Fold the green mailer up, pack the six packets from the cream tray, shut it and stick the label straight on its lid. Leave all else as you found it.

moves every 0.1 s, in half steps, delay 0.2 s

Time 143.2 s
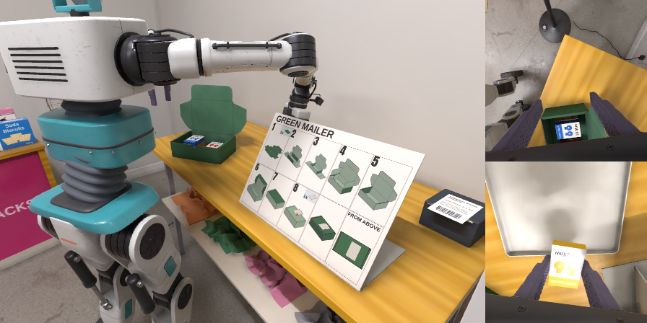C525 R534603491480598498510500400056e532513423 L406569559500600500539500592090e337518534

R430490538500576502500
R430492536500578502500e498486502
R429494534500578500500
R431492534500576500500
R431490534500576502500
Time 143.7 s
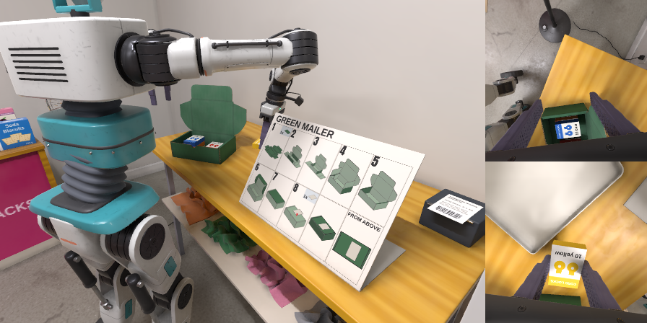C525 R515601501484598513440501420056e532510423 L406569559500600500539500592090e337518534

R432492536500578502500e490484543
R430494538500576502500
R427494543500570500500
R423496545500562500500
R420500548500552502500
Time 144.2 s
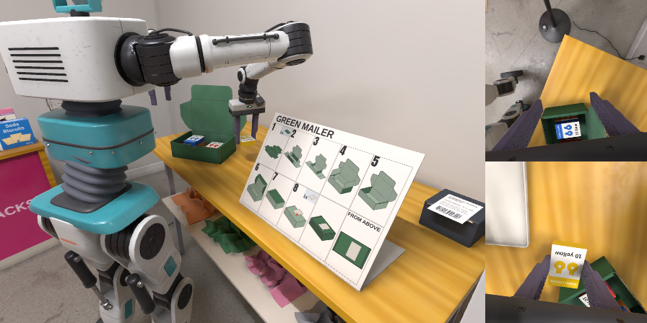C525 R496599511496598520402501479056e528507437 L406569559500600500539500592090e337518534

R418500548500546502500e450494589
R418500550502542502500
R422500548502540500500
R436500539500532500500
R456500525500522502500
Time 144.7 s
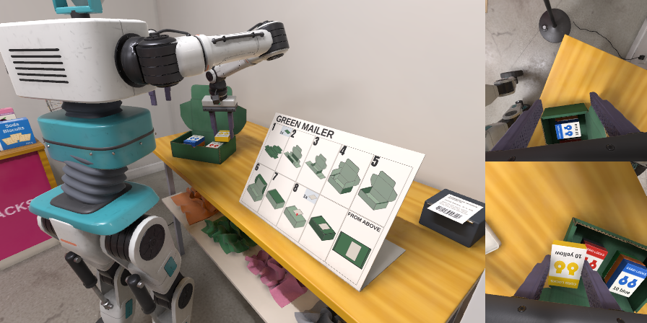C525 R473599525506598520403501525056e514506461 L406569559500600500539500592090e337518534

R476500513
R493500503502502500500
hold
R502500500500500500500
R502502500 L502502498500500500486
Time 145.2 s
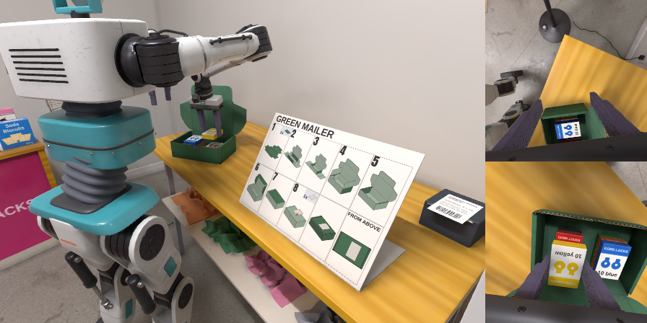C525 R465599530509598520408500539056e509507466 L406569559500600500539500592090e337518534

R500520498 L510512488
R500538498 L520526476500500500460
R500544500e492520510 L532546463500500500466
R498540502e493516507 L543560449500500500460
R498530500 L546566444
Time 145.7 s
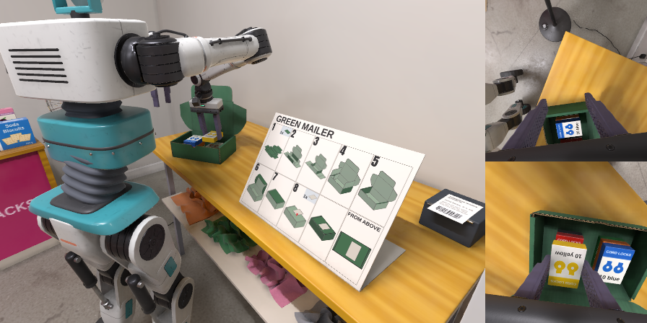C525 R465604529509598519408501539056e508511467 L409573556500600500539500592050e339521534

R500518498500502500515 L546566444500500500473
R500506500500500500511 L543566449
R502500500 L539568458
R504486499 L529560472500500498500
R506466499 L518548486
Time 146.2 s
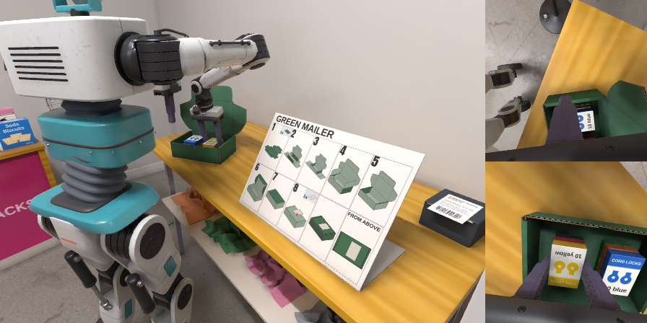C525 R465610530509598519408500539056e507513468 L421591541499600500539500592000e348531532

R513442495500494498500 L507526495
R520428490497482496492
R518420497497462493500e513450481
R507418503494442489490e504448487
R500414508493432485500e495454495 L498500502
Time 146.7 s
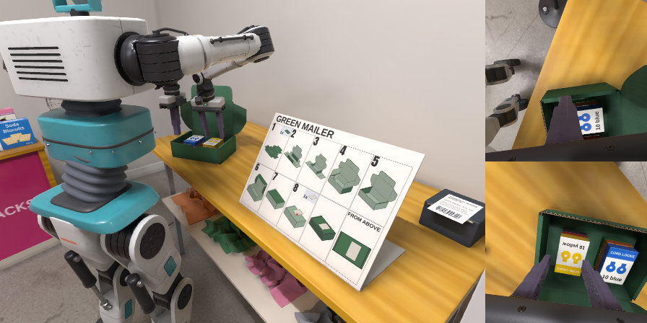C525 R468596528509598520404503529059e511504463 L425600538500600500539500592000e350534531

R498410513493426485495e493456495
R499410516493424485500
R502412522493424485500
R505414527493424485500
R506414531493424485500
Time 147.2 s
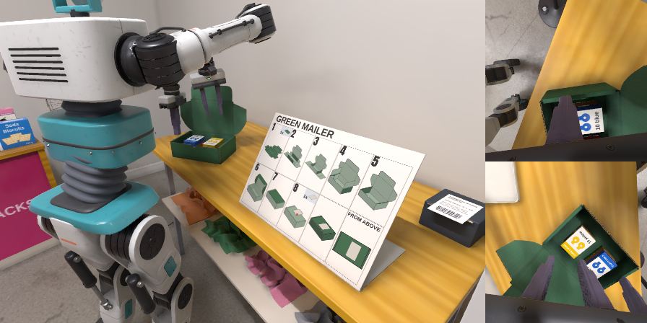C525 R468571532508598520409516462044e510493461 L425600538500600500539500592000e350535531

R508416533491428485500e474470513
R511422539489434488500e467472519
R520444551487454496500
R528468562484474501500
R525488556484486503500
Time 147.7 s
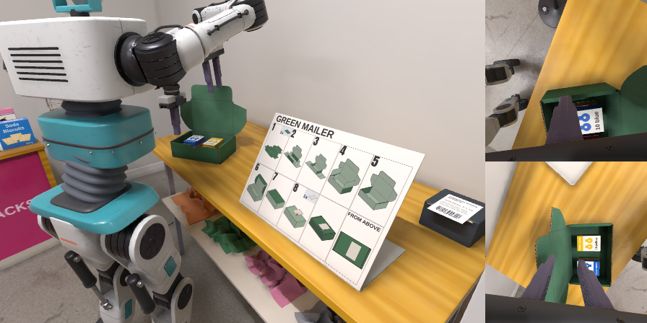C525 R471549541507598516454518413044e502487467 L424600538500600500539500592000e350535531

R516500542489496504500
R508502523
hold
hold
hold
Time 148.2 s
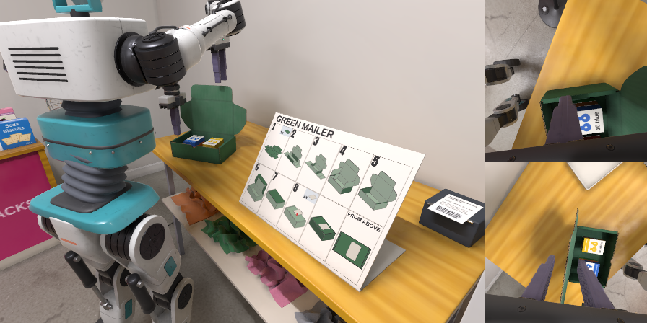C525 R475546552502600506461506408044e490490476 L424600538500600500539500592000e350535531

R502518498 L500510498
R501536494 L499522496
R500544492 L499526496
R498540492502500500460 L499522496
R497524496502498500460e511504494 L500514498
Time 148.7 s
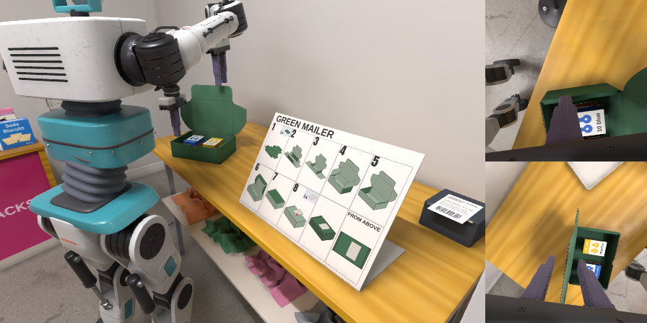C525 R475551551503600507461507408044e494492475 L424603538500600500539500592000e350536530

R500508500500500500460e502498498 L498514498e500500500
R500502502498500502462e498498500
hold
hold
hold
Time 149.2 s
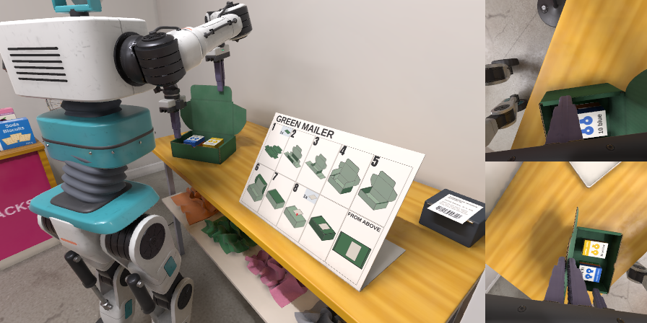C525 R475556550502600507461507408003e495493474 L425603538501600501539499592000e349536531

hold
R502502502504500497500
R502504500519500490500
R502506498533500483500
R499508494541500482500
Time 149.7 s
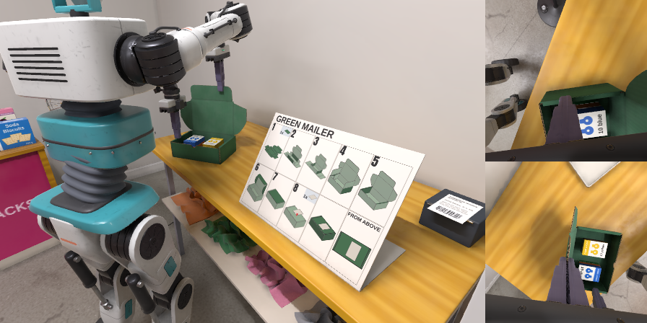C525 R475556550505599512461513409002e498492472 L425603538501600501539499592000e349536531

R501512496551500478500
R504518499558500473500
R504522501560500472500
R506526501558500475500e509506492
R507528505554500475500e496522513
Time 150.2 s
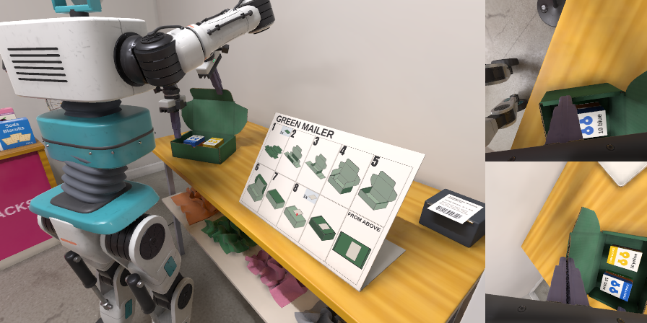C525 R474558549524577559470564429002e511489459 L425603538501600501539499592000e349536531

R507530507554500475500e490552531
R508532511556502475500
R509534513558502475500e474606546
R508528511549502478500e481606528 Le502506498
R505516505522502490500e492560510
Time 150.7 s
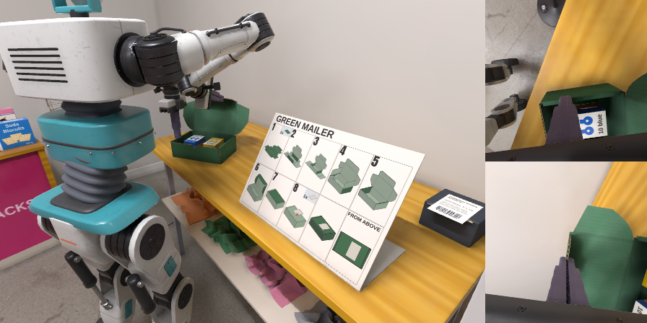C525 R474566550536525590490597478002e508507467 L425603538501600501539499592000e349536531

R504498499492502502500e510506490
R500482490466502513500
R498472480453502519518
R496472478453502519500
R496478480456502517526
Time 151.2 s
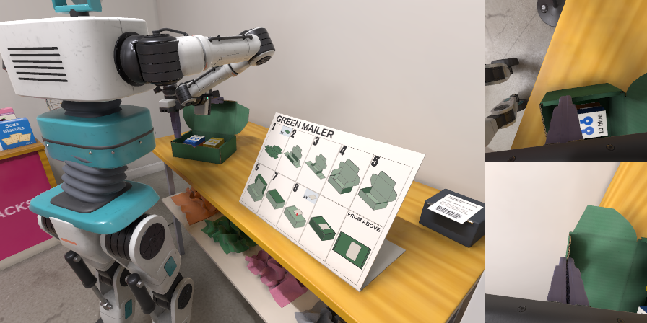C525 R473563547535537586485593466002e512505463 L425603538501600501539499592000e349536531

R499482484458502516500
R497480484466502515500
R494476481483500507500e501468485
R503474471495502505500e508476478
R516474458492510510500
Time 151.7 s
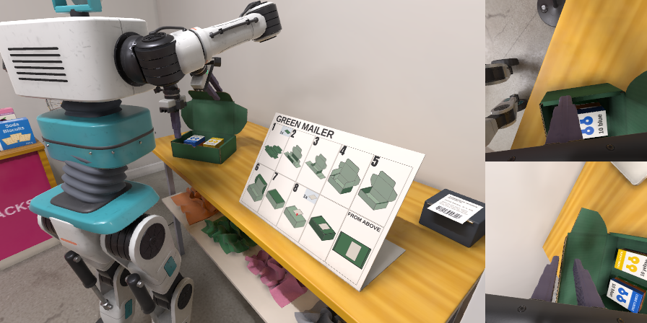C525 R472557542528568568473573437028e514493457 L425603538501600501539499592000e349536531

R533480451483520519508 L496506499
R552496451472530532500 L492490502
R561508460465534541516 L488462511500500500514
R561516470464528544500 L488428523499500496508
R559522489463512542500 L484412534497500494518
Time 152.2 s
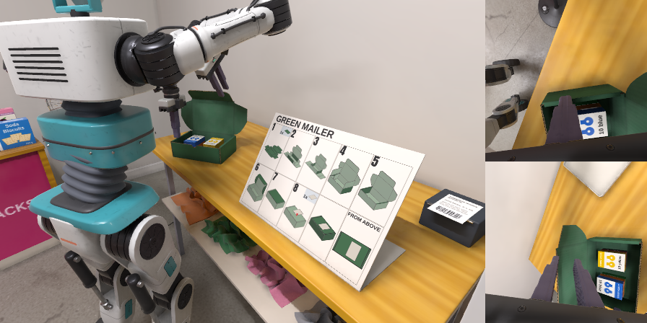C525 R483554529522586547445550434028e521491445 L423600539501600500539499592000e348534531

R556528516465488539500 L480412543495500493500
R548530536470472534500 L478420547494500491531e471460508
R536526540479468528500 L482432544496500491500e473464505
R530522541484468523500 L485440538497500493500
R530520537488470521500 L487442539497500493513
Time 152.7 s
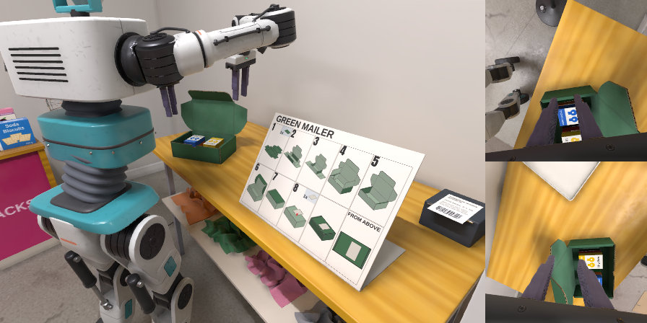C525 R496561534486597517444506418044e522500449 L418577550508600497539499592031e341524533

R524516530489476516500 L493442548494500489500
R516512521492482512500 L501450559489498488500
L521472565485498487500
L534494563484500489500
R504500501 L534504550488500490500
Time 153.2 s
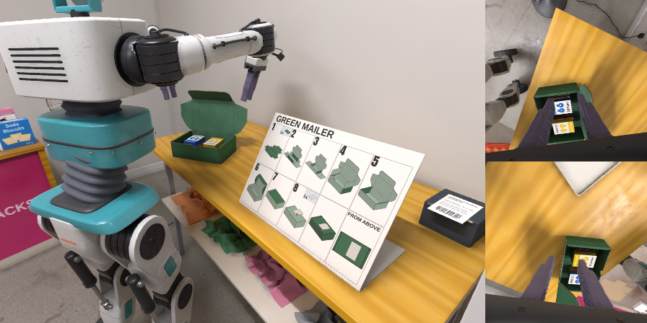C525 R501564540469595503462491408044e511505464 L418564564519597488538504592044e344518534

L524506532493498493500
L511506516
hold
hold
hold
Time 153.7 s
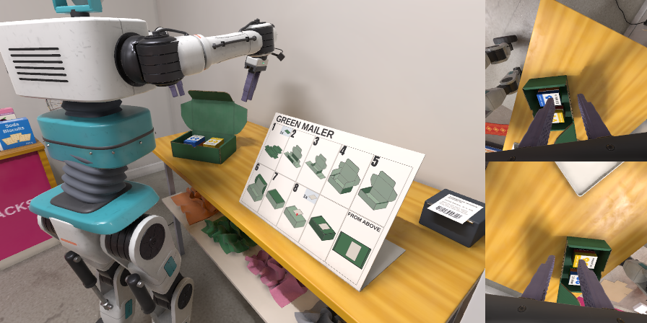C525 R501564541470595504461492408044e511505464 L424564572524595481538509592044e355516534

Re498488502
Re498478498
Re496476501
Re494476501 L500500500
Re494478501
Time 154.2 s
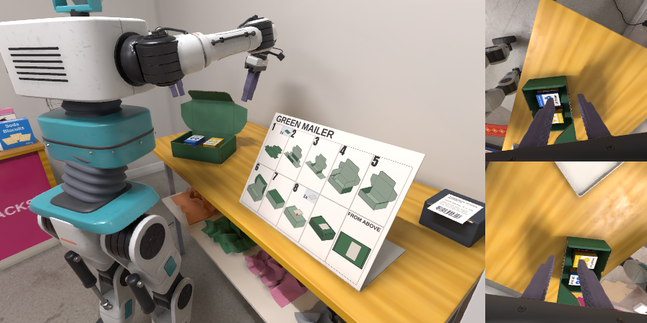C525 R501564541470595504461492408044e511501464 L424564572524595481538508592044e355516534

Re494482503
hold
hold
R495520505498498502500 L508522500498500502500
R489542508494498503500 L518542499
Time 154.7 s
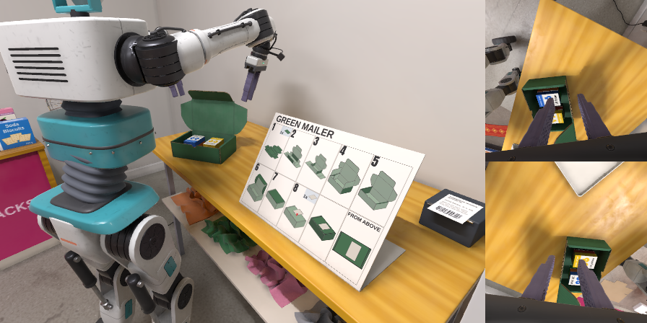C525 R501565541470595504461492408044e509498464 L424565572524595481538508592044e355516534

R485552509 L520552496498500502500
R483550505 L515550493498500500500
R485542499 L515540491
R489534498500500500460 L509532494500500500460
R494520499500500500460e500502500 L506518497500500500460
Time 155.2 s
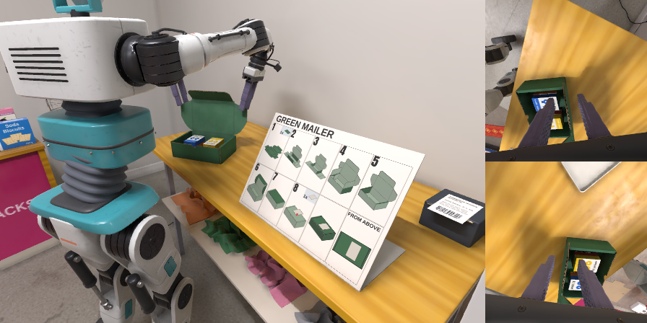C525 R497577542469595501462489408044e507505467 L428576571523595480538511592044e359522532

R496506501500500500460 L502508498500500500460
R500498500
R502500498500500500477 L500498500500500500460
hold
hold
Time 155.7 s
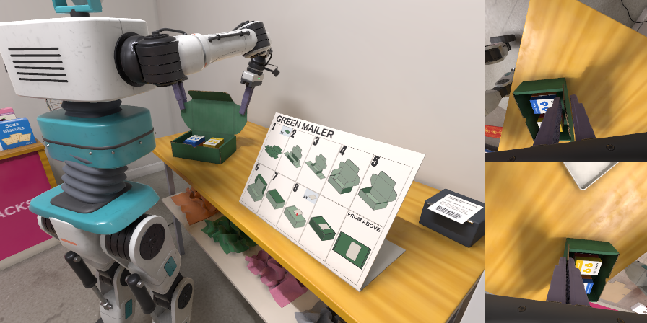C525 R497579542469595501462489408002e507505467 L429579570522595480538511592003e360523532

hold
R500500500500506500500 L500500498502494500500
R494498491499532496500 L498498490503468504500e454504505
R486498482497560494500 L496496480503440506500
R479496477497574493500e533444449 L497496472503426507500
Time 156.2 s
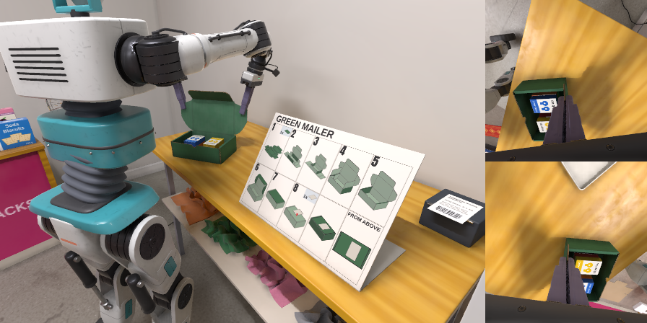C525 R496579541470595505452489413002e510503464 L428579569523596483528510596002e355523533

R475496478495582493500e513436463 L502496469503418507500
R472498479493588493500e496436478 L508496466502412510500
R466498484493590493500e477438498 L514496467502410510500
R464498491493590493500e457440519 L519496470502410510500
R463498497492592491500e436442537 L524498475502408510500
